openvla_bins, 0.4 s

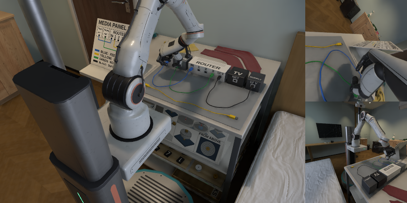R 104 -210 1362, 13 51 85, -96 -14 23, 10, tips 24 44 155, 25 89 157, 9 61 105, -14 57 94, -30 55 85. Base. Camera 797, -8 -76 -65

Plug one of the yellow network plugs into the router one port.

104 138 115 115 89 96 18 128 128 128 128 128 128 128 128 128 128 128 128 128 128 128 128 128 128
